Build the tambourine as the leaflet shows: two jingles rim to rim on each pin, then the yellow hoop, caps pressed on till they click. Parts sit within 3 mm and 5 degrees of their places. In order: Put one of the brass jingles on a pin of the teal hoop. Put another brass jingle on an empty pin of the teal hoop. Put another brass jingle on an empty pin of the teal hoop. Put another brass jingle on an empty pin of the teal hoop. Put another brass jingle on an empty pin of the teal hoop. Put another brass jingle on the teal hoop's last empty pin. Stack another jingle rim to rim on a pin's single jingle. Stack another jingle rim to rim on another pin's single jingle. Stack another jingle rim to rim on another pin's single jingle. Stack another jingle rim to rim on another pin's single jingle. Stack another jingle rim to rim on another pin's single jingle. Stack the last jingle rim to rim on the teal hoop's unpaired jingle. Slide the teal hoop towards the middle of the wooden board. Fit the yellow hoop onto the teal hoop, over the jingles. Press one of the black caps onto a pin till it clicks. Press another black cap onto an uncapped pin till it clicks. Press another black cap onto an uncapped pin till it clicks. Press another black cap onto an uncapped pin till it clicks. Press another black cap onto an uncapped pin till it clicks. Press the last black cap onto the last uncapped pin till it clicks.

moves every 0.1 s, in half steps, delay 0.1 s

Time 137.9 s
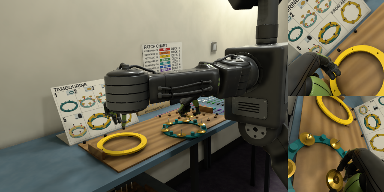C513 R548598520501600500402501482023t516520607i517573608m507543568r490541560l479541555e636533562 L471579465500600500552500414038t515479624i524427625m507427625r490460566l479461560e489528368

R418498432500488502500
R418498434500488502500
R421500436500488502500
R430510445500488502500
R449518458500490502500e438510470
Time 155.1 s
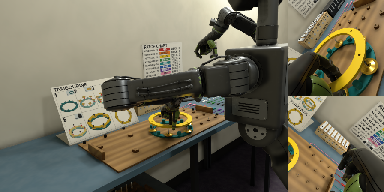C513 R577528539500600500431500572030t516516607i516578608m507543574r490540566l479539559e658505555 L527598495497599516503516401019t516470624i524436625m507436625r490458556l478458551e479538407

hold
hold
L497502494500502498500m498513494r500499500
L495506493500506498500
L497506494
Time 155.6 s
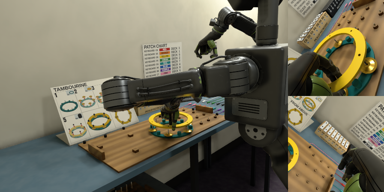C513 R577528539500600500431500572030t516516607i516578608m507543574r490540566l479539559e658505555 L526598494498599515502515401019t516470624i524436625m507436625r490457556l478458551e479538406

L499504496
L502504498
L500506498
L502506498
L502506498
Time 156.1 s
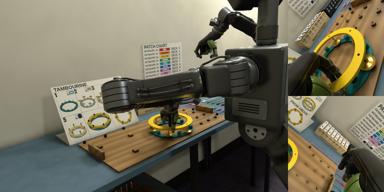C513 R577528539500600500431500572030t516516607i516578608m507543574r490540566l479539559e658505555 L526600494498599516500516401019t516470624i523436625m506436625r490457556l478458551e479539405

L502504498
hold
L500498500
hold
hold
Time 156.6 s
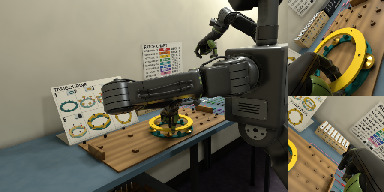C513 R577528539500600500431500572030t516516607i516578608m507543574r490540566l479539559e658505555 L526601494498599515500515401019t515470624i523436625m506436625r490457556l478458551e479540405

L502502498500500498500
L502506500499500494500
L500506500497500496500
L500504500496500499500
L500502500496500501500
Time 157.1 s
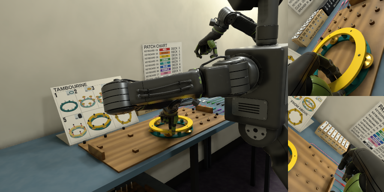C513 R577528539500600500431500572030t516516607i516578608m507543574r490540566l479539559e658505555 L526603494501599513500513401019t515470624i523436625m506436625r490457556l478458551e479540406

L502502498496500501500
L502500498
Lt502478493
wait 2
R507522507500484500500t501510499i501490500 L500498498500500500500t501488497i499506498m500507497
R515548516500470500500t500503500i501497500m500500499r500500499 L500496498t501500500i500499500m500500501
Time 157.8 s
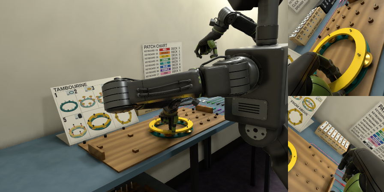C513 R577528539500600500431500572030t516516607i516578608m507543574r490540566l479539559e658505555 L526604494500599511500511401019t515471624i523436625m506436625r490457556l478458551e479539407

R521562519500464500500t500503500i500496500m499500500 L502496500t500502500i500498500m500498500
R521560519500462500500t500501500i500496500 Lt500504500i500496500m500496500
R519558517498460500500 Lt500510500i500490500m500489499r500501502l500501501
R517558517498462500500t500502500 L500496498t500510500r500500504l501503503
R517560517500462502500t500504500 L500484498t500507500m500493500r500501504l501502506
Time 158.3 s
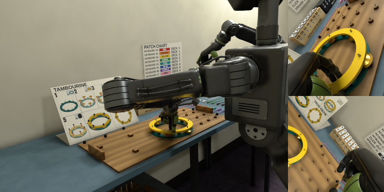C513 R582543544501600500411501546019t517522607i517569608m506543574r490540566l479539559e672519554 L526603494500599510500510401029t515476624i523431625m506431625r490457556l478458551e479539407

R517560517500462502500t500503499i500497499m501500499l500500499e547526476 L499466496500498500500t500502500r500502506l500501504e496472499
R519560519500462500500t501503500i500499500m501500500l500499500 L492438489498488500500r500502505l500500503
R519558519500462500500t500501499i500497499l500500499 L485416480498478498500r500501504l500500502
R517560517500462500500t500499500i500501500m500500501r500500501l500500501 L477404471496472499500
R517558516500462500500t500501500 L472398466496470499500r500500502l500500502
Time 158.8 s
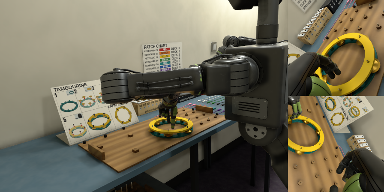C513 R586559550500600499401500513014t517526606i517567607m507543574r490540566l479539559e684527548 L525591492500600510509510401043t515482624i523425625m506424625r490460564l478460557e479532405

R517558517500462502500t500500501 L472396464496470499500e509436466
R517558517500462502500 L472396462496470499500
R519558519500462500500 L472394462496468499500l501500501
R519558519502462500500 L472396464493468497500
R517560517502462500500 L470396464493468497500
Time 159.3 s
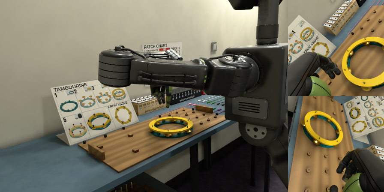C513 R591576555500600499403500478015t517526607i517568607m506543574r490540566l478539560e686530546 L517564483499600506536506407043t515482624i523425625m506424625r490460566l478460559e481517395

R517560517500462500500 L470396464496470499500l500501501
R517558517500462500500 L472396464496470499500e517454481
R517558517500462500500 L472398464496470499500e518454487
R517558516500460500500 L472412464496472499500e516462489
R515558516500462500500 L474432468496478499500
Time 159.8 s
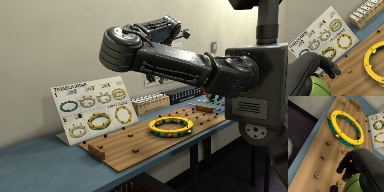C513 R595592560500600499416500445015t517526607i517568607m506543574r490540566l478539560e681533549 L509537474499600502561502421043t515482624i523425625m506424625r490460566l478461560e485505389

R512558514502464500500 L482460479496488499500
R512552512502466502500 L492484491498496500500
R507530505500478502500
hold
R502498498
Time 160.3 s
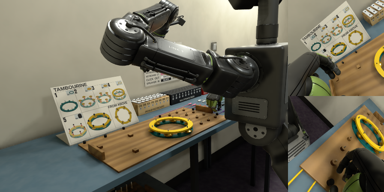C513 R598607564499600500436499423015t517526607i517568607m506543574r490540566l478539560e674537553 L505528470500600500569500428043t515482624i523425625m506424625r490460566l478461560e487502387

hold
hold
hold
R498498498
R497498496
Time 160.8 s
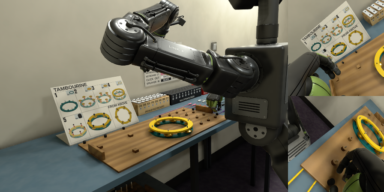C513 R599607564500600500437499423015t517526607i517568607m506543574r490540566l478539560e674537553 L505528470500600500569500428043t515482624i523425625m506424625r490460566l478461560e487502387

hold
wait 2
Li500499500m500501500
Lt500507502i499491502m499511495
Lt500518501i496480501m499525479
Lt500526499i493476499m499530459
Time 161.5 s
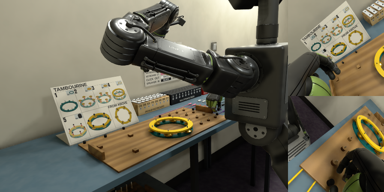C513 R598607564500600500437499423015t517526607i517568607m506543574r490540566l478539560e674537553 L505528470500600500569500428046t515485625i523419627m506431623r490460566l478461560e487502387

Lt500524497i494479496m500521459
Li498488497m500507473
Li497494498m501502490
Li498498500m501500495
Lm501500496
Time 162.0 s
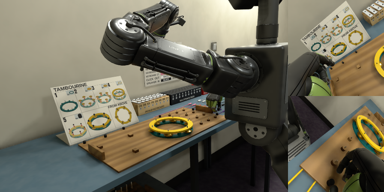C513 R598607564500600500437499423015t517526607i517568607m506543574r490540566l478539560e674537553 L505528470500600500569500428072t515512623i516394624m506457578r490460566l478461560e487502387

hold
R500502498t501505500i501495501 Lt500484502i500511502
R500514500 Lt500482499i500512501
R500522500i500495500e489502506 Lt500484497i500512500
R500520500i500494500 Lt500490491
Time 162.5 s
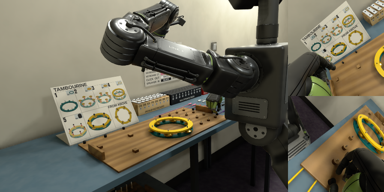C513 R598609564500600499437499423009t518530607i518564608m506543574r490540566l478539560e673537554 L505528470500600500569500428051t515497624i515407627m506457574r490460566l478461560e487502387

R498512500t500501500i500494500 L499498496t501489484i500508489
Rt500502500 Lt501489486i501512482
Rt500503500i501494500 Lt501488491i501510484
Rt500500499i501498499 Lt501489497i501509491
R502498498t500502498i501497498m500500499r500500498l501500499 Lt501495499i501510498
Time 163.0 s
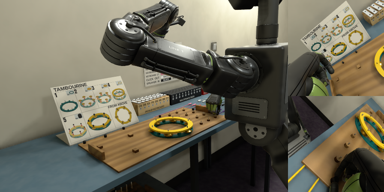C513 R598612564500600500437499423003t518532607i518557609m506543574r490540566l478539560e672537554 L505528469500600500569500428026t516481607i516423609m506457574r490460566l478461560e487502387

Rt501505497i501495496m500500497r500500497l501500497 Lt500498499i500505499
R502494498t501506497 Li501505500
R500488498t500506498i501493497m500500497r500500497l501500497 Li500503500
R495466493500504500500m500500497r500500497l501500497
R490436485500510498500m500500497 Li500501500
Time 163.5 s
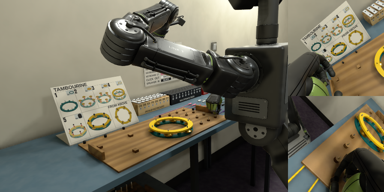C513 R598610564500600500436499423002t518533606i519557608m506543571r490540563l479539557e672537554 L505528469500600500569500428018t516477606i517432608m506457574r490460566l478461560e487502387

R474428468502516500500m500500497r500500497l500500498 Lt500497500i500503499m500500499r500500499l501499499
R452446443502518500500m500500497r500500497l500500498 Lt501497500i500501500m499500500r500501500
R435468423500518500500 Lt500499500i500502499r500500499
R428486417500518500500m500500497r500501497l500501498e474496514 L500500498t501499500i500499500m500500501r500500501
R427496415500518500500e460496519 Ll500501501
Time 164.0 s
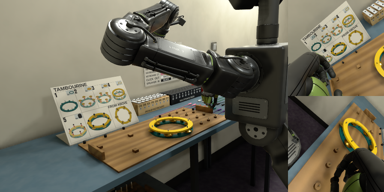C513 R586597551500600500426500433002t518533607i519557608m507543567r490540559l479539553e674534554 L505528469500600500569500428015t517475606i517434607m506457574r490460565l479460559e487502387

R429498414500518500500e451494522
R429498414500520502500t501505497i501493496m500501498r500501499l500501499
R429498414500520502500
R429498414500518502500
R429498414500518500500m500501499r499501499l500501499
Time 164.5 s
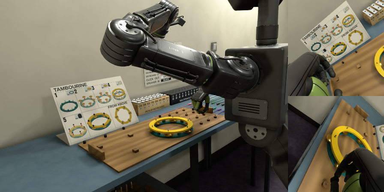C513 R567597528501600500415501447002t518533606i518557608m507544563r490541557l478541551e659534560 L505528469500600500569500428014t518474606i517433607m506457574r490460566l479461560e487502387

R429498414498520500500
R427498415498520502500
R435502422500520502500
R444508432500516502500
R464510453500512502500
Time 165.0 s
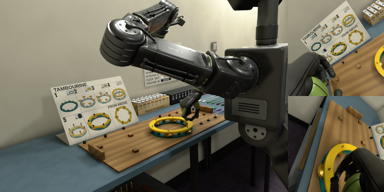C513 R548598507501600500408501461003t518533606i518557608m506545563r490542556l478542551e632536562 L505529469500600500569500428014t518474606i517433607m506457574r490460566l479461560e487502387

R485504480
hold
hold
hold
R502500500
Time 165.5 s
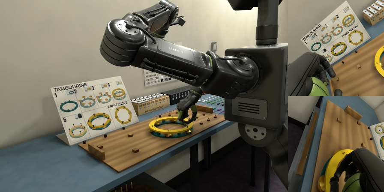C513 R544599502500600500406500465003t518533606i518557608m506545563r490542556l478542551e624539561 L505529469500600500569500428014t518474606i517433607m506457574r490460566l479461560e487502387

hold
L504498499
hold
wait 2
R498500502e498494500
R497504505e498494500
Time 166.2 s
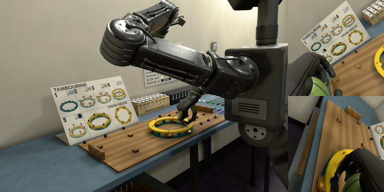C513 R544599502500600500406500465003t518533606i518557608m506545563r490542556l478542551e624539561 L505529469500600500569500428014t518474606i517433607m506457574r490460566l479461560e487502387

R497504505 L502498500
R500506502
R502506500
R504508499
R504510499
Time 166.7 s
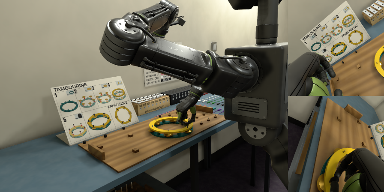C513 R543601503500600500406500465003t518533606i518557608m506545563r490542556l478542551e623539561 L505529469500600500569500428014t518474606i517433607m506457574r490460566l479461560e487502387

R502510500
R502506500
hold
hold
hold
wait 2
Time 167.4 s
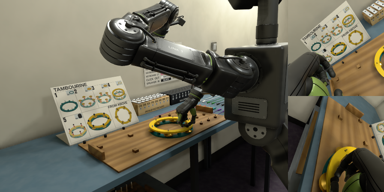C513 R544603503500600500406500465003t518533606i518557608m506545563r490542556l478542551e623541561 L505528469500600500569500428014t518474606i517433607m506457574r490460566l479461560e487502387

R504498499
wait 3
Rt500509495i502489493m500500501r500501501l501500501
Rt501515492i504484490
R502504500t501516491i504483489r500501500
R502510500t501517491
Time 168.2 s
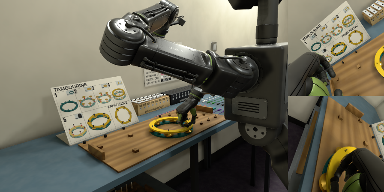C513 R544603503500600500406500465003t518534606i518557608m506545563r490543557l479542552e623541561 L505528469500600500569500428014t518474606i517433607m506457574r490460566l479461560e487502387

R502510500m500500499l500500499
R502512500i504482489
R502512500
hold
R502504500
R504496499
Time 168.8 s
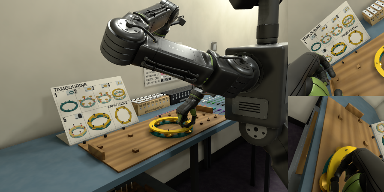C513 R544604503499600500406499465003t518534606i518557608m507545563r490543556l478542551e623542561 L505528469500600500569500428014t518474606i517433607m506457574r490460566l479461560e487502387

R502490500
R502486500
hold
R504492499
hold
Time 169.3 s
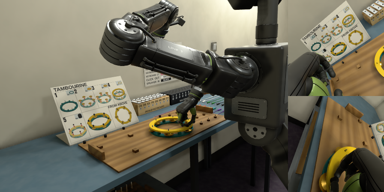C513 R544602503500600500406500465003t518533607i518556609m507545563r490543556l478542551e623541561 L505529469500600500569500428014t518474606i517433607m506457574r490460566l479461560e487502387

hold
R502502498t501513493i503487491
R502508498t500505498i501495498
Rt500499500i500501500
Rt500497500i500503500
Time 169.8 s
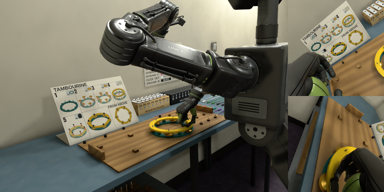C513 R544603503500600500406500465003t518533607i518556609m507545563r490543556l478542551e623541561 L505528469500600500569500428014t518474606i517433607m506457574r490460566l479461560e487502387

Rt500495499i499505499
Rt499490500i498512498m500499505r500498503l500498504
R502486500i499510499m500498507r500499503l500499503
R499474504500502500500t499498500i499506500m500499508r500498507l501498506
R491468530500512500500m500500506l500499503
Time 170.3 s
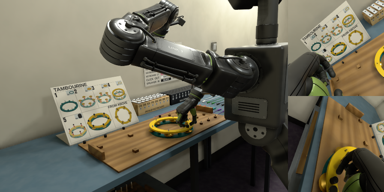C513 R544602503500600500406500465017t517524607i517567608m507544567r490542559l478540553e623541561 L505529469500600500569500428014t518474606i517433607m506457574r490460566l479461560e487502387

R479472558500524500500t500503499i500499500m500500505r500500504l500500503
R470482580500530500500t500502499r500500502l500500502e513482504
R466492589500532500500r500500502
R466498593500534500500
R466498593500534500500l501500501
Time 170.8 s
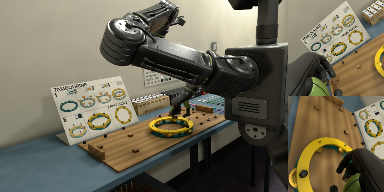C513 R537597519500600500401500485015t517526606i517568608m507543574r490541564l478540558e626537562 L505529469500600500569500428014t518474606i517433607m506457574r490460566l479461560e487502387

R466498591502534500500r500499501
R464498591502534502500e488500498
R464498591502534502500l500499501e481498497
R466498591500534500500e475496496
R466498591500534500500
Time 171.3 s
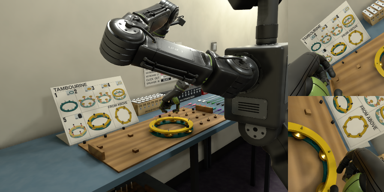C513 R527597544500600500401500517014t517526606i517568608m507543574r490540566l479539559e624537561 L505528469500600500569500428014t518474606i517433607m506457574r490460566l479461560e487502387

R466500591502534502500
R466508589502534502500
R468520580502534502500
R479538556502530500500
R489548530502524500500e474520488
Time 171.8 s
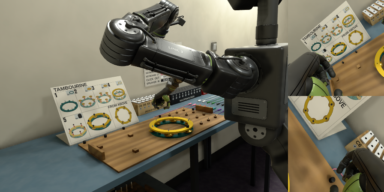C513 R518599568500600499412501547014t517526606i517568608m507543574r490540566l478539560e615539559 L505528469500600500569500428014t518474606i517433607m506457574r490460566l479461560e487502387

R498534511502514502500
hold
hold
R502498500
R502500500t501505500i501495500
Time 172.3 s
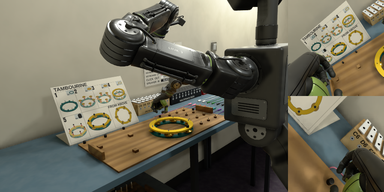C513 R516606573500600500418500557014t517526606i517568608m507543574r490540566l478539560e612542558 L505528469500600500569500428014t518474606i517433607m506457574r490460566l479461560e487502387

R502510500
R504520499i501495500
R504522499t500502500i500495500
R502516500i500495500
R502508500t500501500i501495500
